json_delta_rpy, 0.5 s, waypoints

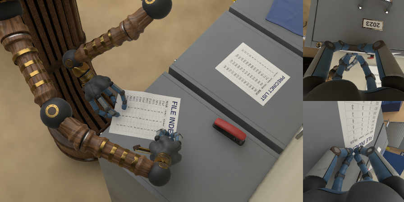R 808 -119 22, -33 67 -66, 42 73 54, 10, tips 0 -14 178, 15 0 179, 0 16 179, -14 0 178. L 557 -166 10, 81 1 -58, -47 61 -64, 41, tips 0 32 179, 32 0 179, 0 -29 179, -33 0 179. Camera 1063 -602 1362, -28 37 -89, 76 65 4

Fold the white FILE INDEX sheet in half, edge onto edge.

{"right": {"position": {"x": -0.9, "y": -0.1, "z": -7.7}, "rotation": {"roll": -0.4, "pitch": 0.2, "yaw": 0.0}, "grip": 0.14, "thumb": {"thumb_x": 0.0, "thumb_y": -16.4, "thumb_z": 6.9}, "index": {"index_x": 0.1, "index_y": -0.1, "index_z": 0.1}, "middle": {"middle_x": -0.1, "middle_y": 0.1, "middle_z": 0.1}, "ring": {"ring_x": -16.6, "ring_y": -4.0, "ring_z": 5.9}}, "left": {"position": {"x": 1.6, "y": 0.4, "z": 5.6}, "rotation": {"roll": -4.5, "pitch": 0.9, "yaw": 1.7}, "grip": 0.13, "thumb": {"thumb_x": 0.0, "thumb_y": -7.9, "thumb_z": 0.0}, "index": {"index_x": -9.3, "index_y": 0.0, "index_z": 0.1}, "middle": {"middle_x": 0.0, "middle_y": 9.0, "middle_z": 0.0}, "ring": {"ring_x": 9.4, "ring_y": 0.0, "ring_z": 0.1}}}
